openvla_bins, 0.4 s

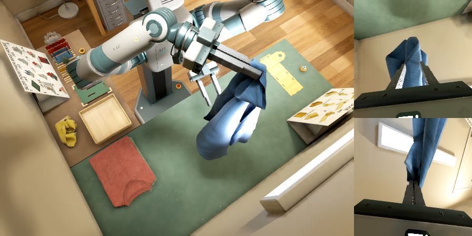R 188 -111 568, 89 45 -6, 45 -84 32, 3. L 171 -78 1070, 40 91 10, 89 -41 17, 50. Base. Camera 1452, 1 -35 -94

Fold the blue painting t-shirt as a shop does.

127 128 128 128 128 128 11 127 128 128 128 128 128 100 128 128 128
